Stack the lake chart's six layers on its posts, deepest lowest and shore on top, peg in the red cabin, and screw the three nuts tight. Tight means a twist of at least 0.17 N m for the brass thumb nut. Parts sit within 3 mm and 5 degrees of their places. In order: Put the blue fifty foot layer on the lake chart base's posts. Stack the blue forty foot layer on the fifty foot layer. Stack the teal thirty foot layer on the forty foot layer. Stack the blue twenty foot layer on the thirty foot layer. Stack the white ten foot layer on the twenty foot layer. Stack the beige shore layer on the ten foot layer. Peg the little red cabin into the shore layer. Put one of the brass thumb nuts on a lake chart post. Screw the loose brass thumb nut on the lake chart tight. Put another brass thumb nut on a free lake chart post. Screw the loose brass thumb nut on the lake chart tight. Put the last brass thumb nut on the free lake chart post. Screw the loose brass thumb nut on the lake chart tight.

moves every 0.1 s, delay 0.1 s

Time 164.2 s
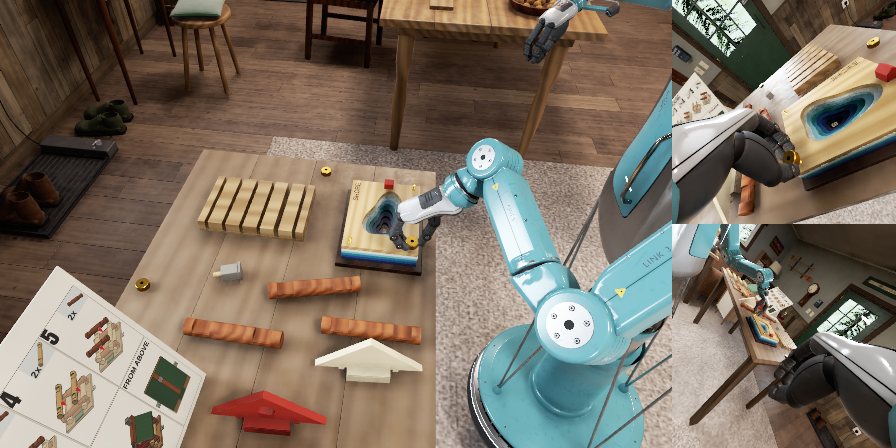C546 R624638525473594480424466445012t516533625i521560626m504560625e713601514 L537669400500600501600500507016t515469625i524438625m506439626e579634331

hold
L500502500
L499501501
hold
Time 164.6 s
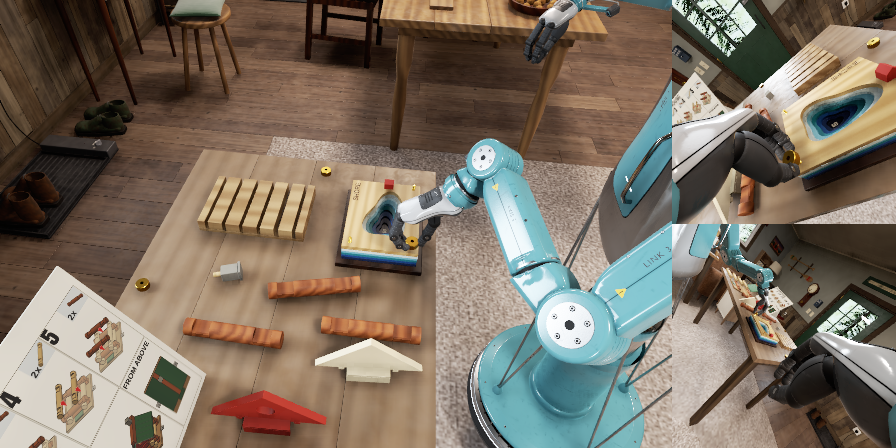C546 R624638525473594480424466445012t516533625i521560626m504560625e713601514 L537669400500600501600500507016t515469625i524438625m506439626e579634332

L499500500
L498500501
L499500502
L500499502
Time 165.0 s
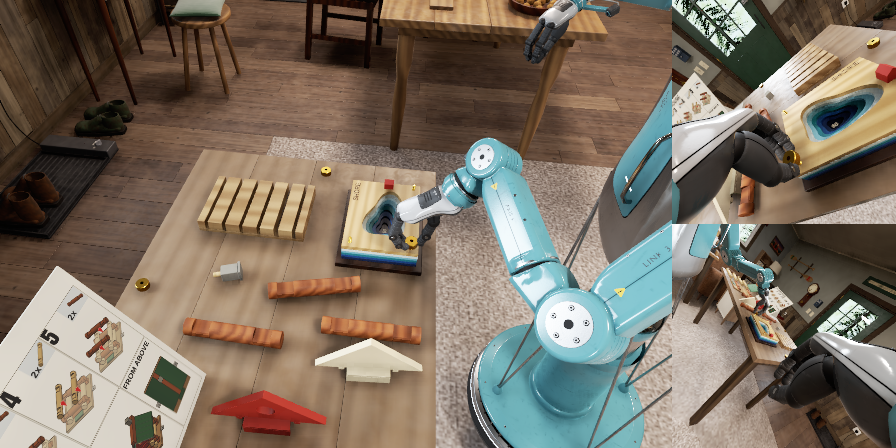C546 R624638525473594480424466445012t516533625i521560626m504560625e713601514 L536668401500600500600500507016t515469625i524438625m506439626e578634332

L501499502
L501500501
L500502500
L500503500
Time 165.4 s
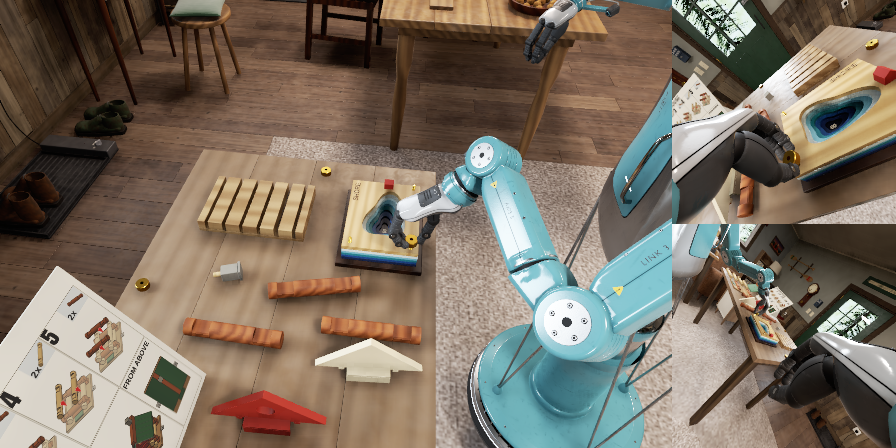C546 R624638525473594480424466445012t516533625i521560626m504560625e713601514 L536668401500600501600500507016t515469625i524438625m506439626e579634332

L500504499
hold
L500502498
L502501498
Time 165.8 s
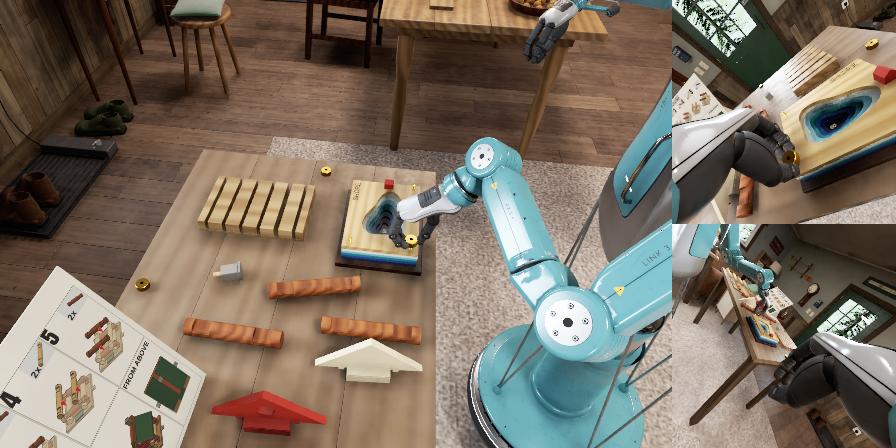C546 R624638525473594480424466445012t516533625i521560626m504560625e713601514 L536669401499600501600500507016t515469625i524438625m506439625e579634332

hold
L501501498m500506497
L501498499
L501499500
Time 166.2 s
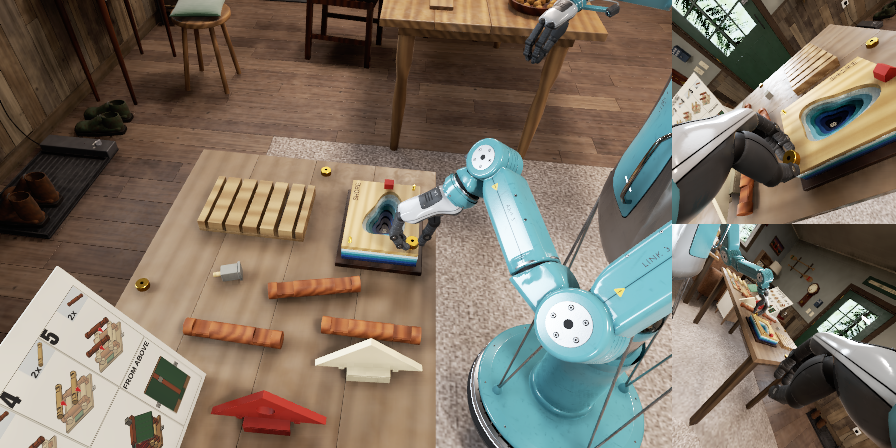C546 R624638525473594480424466445012t516533625i521560626m504560625e713601514 L537669401500600501600500507016t515469625i524437625m506439625e579634332

L501501500
L500503501
L500504500
L500503500
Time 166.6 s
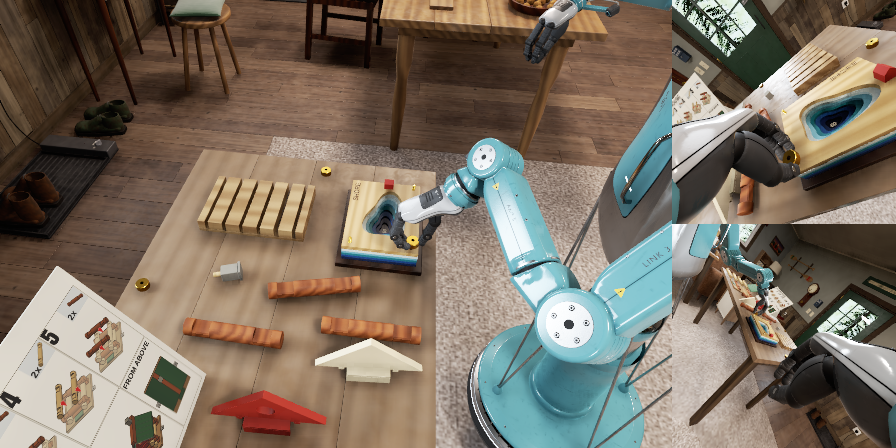C546 R624638525473594480424466445012t516533625i521560626m504560625e713601514 L537669401500600500600500507016t515469625i524437625m506439625e579634332

hold
L501502500
L500503500
L500503500
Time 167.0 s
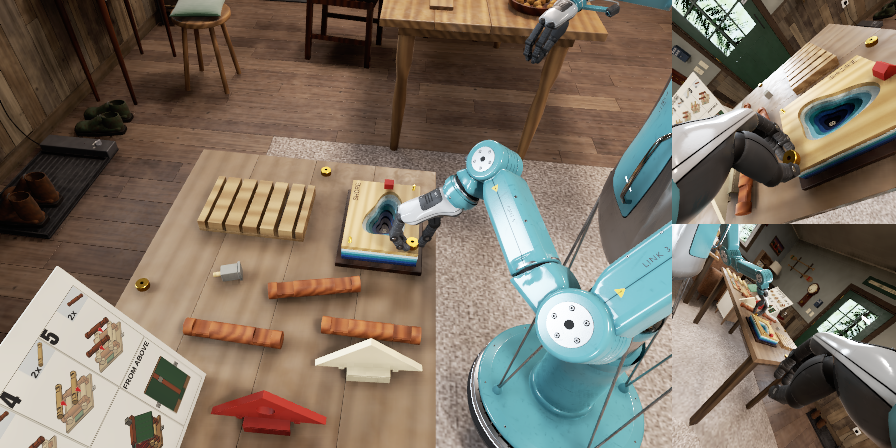C546 R624638525473594480424466445012t516533625i521560626m504560625e713601514 L537670401500600501600500507016t515469625i524437625m506439625e580634332

L500502500
L501503500
hold
L500504500
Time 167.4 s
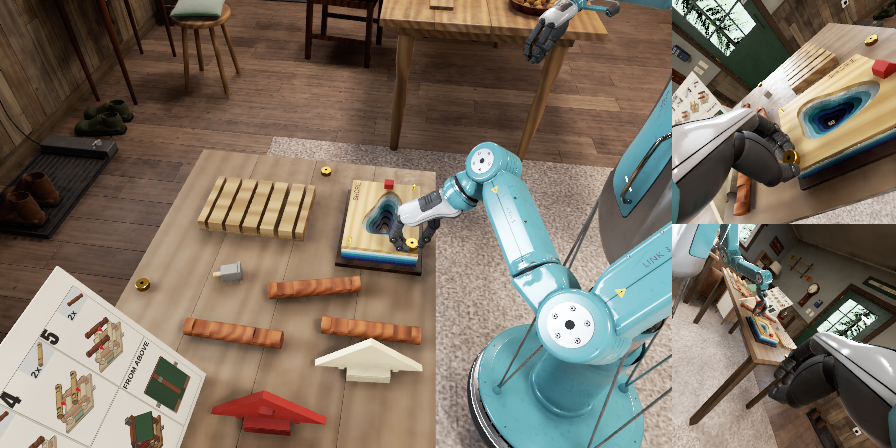C546 R624638525473594480424466445012t516533625i521560626m504560625e713601514 L537671401499600501600501507015t515469625i524437625m506439625e580635332

hold
hold
L500503500
L501502500
hold
L500500500
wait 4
L499500500500524500500t503482494i498512496
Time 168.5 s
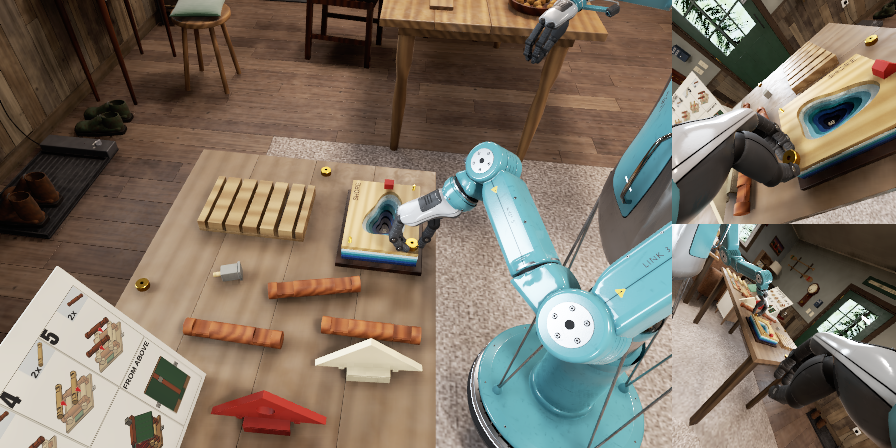C546 R624638525473594480424466445012t516533625i521560626m504560625e713601514 L537671401500600500600500507015t515469625i524437625m506439625e580635332

L499500501499549500500t503481493m500507497
L500500500500558500500t503480493
L500500500500558500500i498513496e484462461
L500500500500555500500t503479493
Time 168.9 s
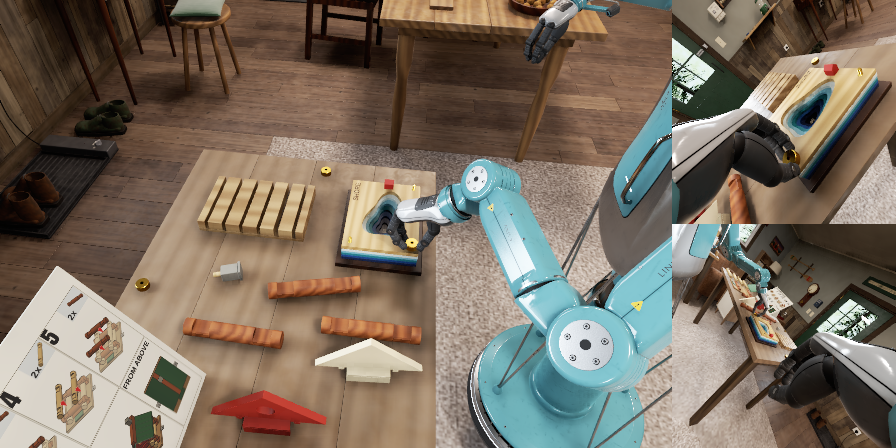C546 R624638525473594480424466445012t516533625i521560626m504560625e713601514 L537671401500600499582500443015t515469624i524437625m506439625e574622315

L501500500501553499500m499508497e475459485
L501500500501549499500i497514495e471456496
L500500499500543499500e475466506
L499501499500540500500
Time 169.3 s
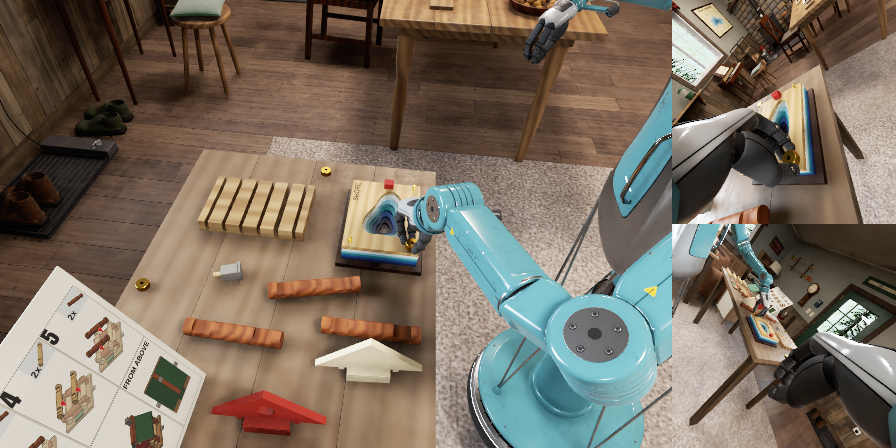C546 R624638525473594480424466445012t516533625i521560626m504560625e713601514 L537671401500600500521500402015t515468624i525437625m506440625e564606312

L500501499500542500500
L500500499500546500500
L500501499499551499500t503481493m500507497
L500501499499555500500
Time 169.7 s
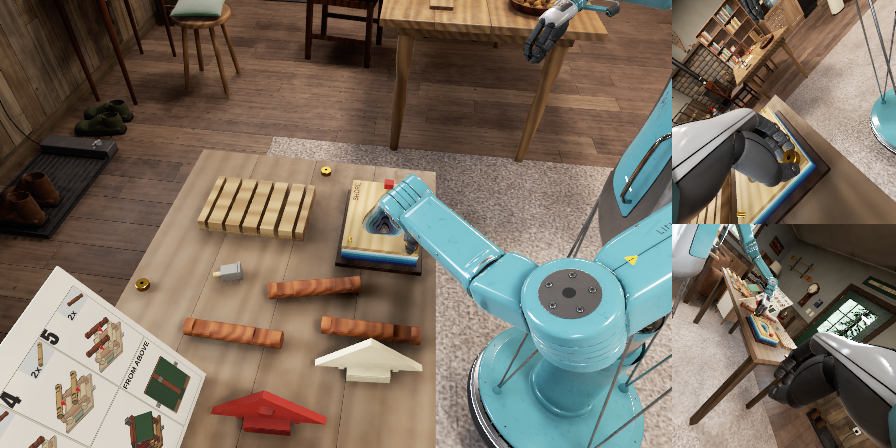C546 R624638525473594480424466445012t516533625i521560626m504560625e713601514 L536671401500600500448500414015t516468624i524437625m505440625e558606324

L500501499499557500500
L500501499499558500500e488492559
L500501499499559501500
L500501498499559501500t503479493
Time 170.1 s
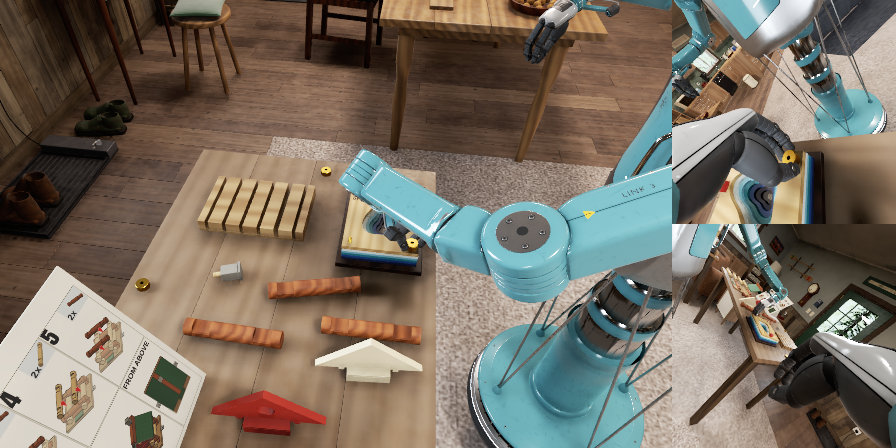C546 R624638525473594480424466445012t516533625i521560626m504560625e713601514 L536671402500600501404500473015t516468624i524437625m505440625e554604349

L500501498499558501500t502481494
L499500498499558501500t503479493m501508497e501491536
L499500499499547501500
L499500499499524500500
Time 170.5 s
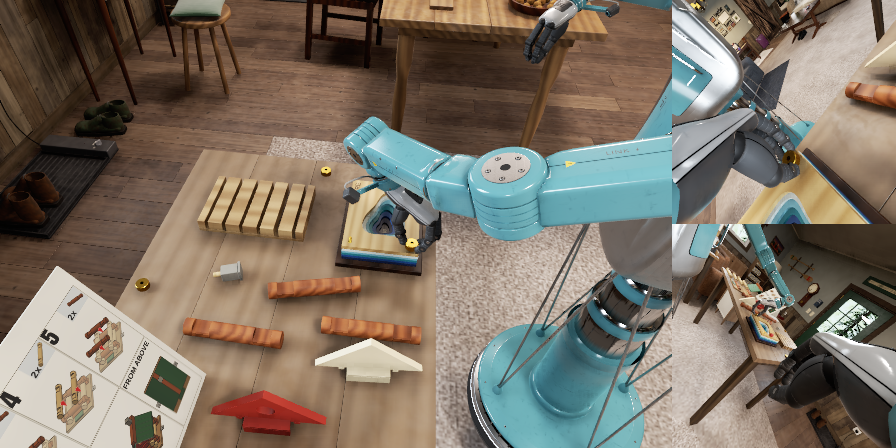C546 R624638525473594480424466445012t516533625i521560626m504560625e713601514 L537671401500600500416500555015t515469624i524438625m506440625e555601364

L499500499500507500500
hold
Lt503480494m499507497
L499501499500498501500t502489497i499507498m500504498
